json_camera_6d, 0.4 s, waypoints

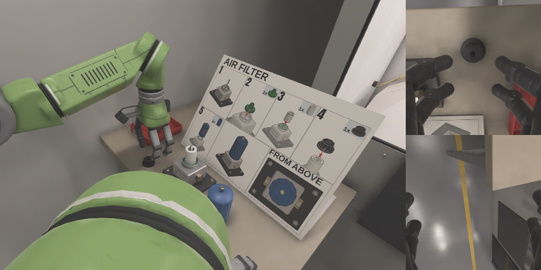R 19 227 273, 19 66 73, 76 -57 31, 126, tips 18 -74 147, 18 74 147, -18 74 147, -18 -74 147. L -136 35 639, -9 81 58, -62 -50 60, 46, tips 19 31 147, 18 -31 147, -18 -31 147, -18 31 147. Base. Camera 1338, 8 -81 -58
{"right": {"position": [0.019, 0.227, 0.273], "rotation": [-0.622, -0.495, 0.607, 0.759, -0.570, 0.314], "gripper": 0.126, "thumb": [0.018, -0.074, 0.147], "index": [0.018, 0.074, 0.147], "middle": [-0.018, 0.074, 0.147], "ring": [-0.018, -0.074, 0.147]}, "left": {"position": [-0.136, 0.035, 0.639], "rotation": [-0.777, 0.308, -0.549, -0.624, -0.496, 0.604], "gripper": 0.046, "thumb": [0.019, 0.031, 0.147], "index": [0.018, -0.031, 0.147], "middle": [-0.018, -0.031, 0.147], "ring": [-0.018, 0.031, 0.147]}, "base": [0.000, 0.000, 0.000]}

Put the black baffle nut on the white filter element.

{"right": {"position": [0.019, 0.227, 0.273], "rotation": [-0.622, -0.495, 0.606, 0.760, -0.570, 0.314], "gripper": 0.126, "thumb": [0.018, -0.074, 0.147], "index": [0.018, 0.074, 0.147], "middle": [-0.018, 0.074, 0.147], "ring": [-0.018, -0.074, 0.147]}, "left": {"position": [-0.136, 0.056, 0.650], "rotation": [-0.878, 0.213, -0.428, -0.471, -0.540, 0.697], "gripper": 0.034, "thumb": [0.019, 0.023, 0.146], "index": [0.018, -0.021, 0.146], "middle": [-0.018, -0.022, 0.145], "ring": [-0.018, 0.021, 0.145]}, "base": [0.000, 0.000, 0.000]}
